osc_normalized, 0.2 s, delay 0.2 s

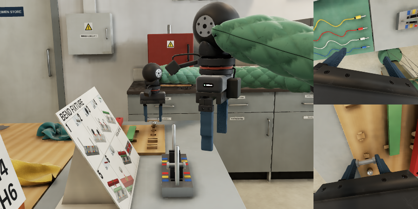R 797 -355 70, 0 0 -100, 100 -4 0, 53. L 678 451 233, 0 0 -100, -42 -91 0, 110. Camera 802 1062 420, -2 -98 -20, -100 2 -2

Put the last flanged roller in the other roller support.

[0.012, 0.239, 0.026, 0.000, 0.000, 0.000, 0.21, 0.006, 0.003, -0.006, 0.000, 0.000, 0.000, -1.00]
